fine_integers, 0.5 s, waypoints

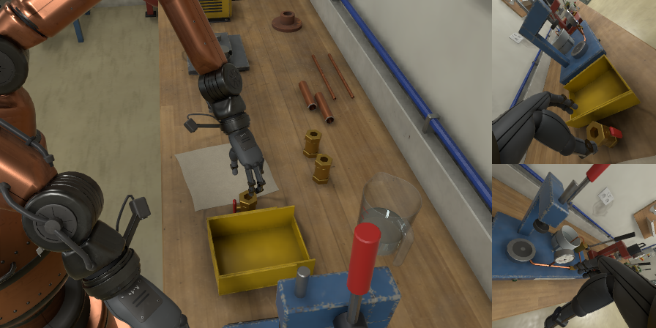R 613 3 277, 0 0 -100, 100 0 0, 81, tips 13 -10 103, 18 89 104, 3 90 105, -11 90 102. L 437 405 129, 0 0 -100, -95 31 0, 60, tips 12 -3 105, 20 -75 106, 5 -76 105, -9 -34 55. Camera 844 -148 827, -43 59 -69, 80 59 1
61312,277,27674,-22209,-22219,8,8060,1251,-1033,10330,1776,8897,10428,329,8961,10529,-1056,8988,10218,43708,40530,12877,18415,-25410,28,5964,1247,-315,10461,1972,-7507,10562,522,-7572,10532,-851,-3382,5537

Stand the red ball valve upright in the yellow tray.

61313,277,27669,-22208,-22224,6,8060,1251,-1032,10330,1776,8897,10428,329,8961,10529,-1056,8988,10219,43952,41253,8885,18423,-25403,29,4465,1353,-1680,10466,1970,-6870,10562,521,-6852,10534,-851,-3383,5420
